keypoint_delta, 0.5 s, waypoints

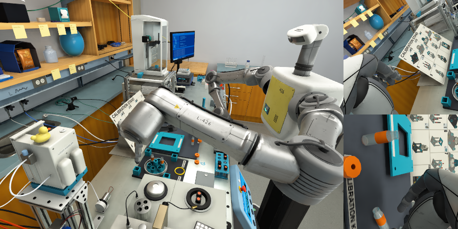R 175 673 1104, -19 73 66, -96 0 -27, 17, tips 15 27 134, 16 74 135, 7 47 80, -11 44 71. L -117 380 503, -12 96 24, 44 26 -86, 104, tips 9 10 133, 25 -112 135, 6 -113 135, -11 -113 131. Base. Camera 731, 1 46 89, 100 -3 0

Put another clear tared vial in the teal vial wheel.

R495535501497499499505499502t499499500i500500500m500500500r500500500 L500500500t500500500i500500500m500500500 B500500500
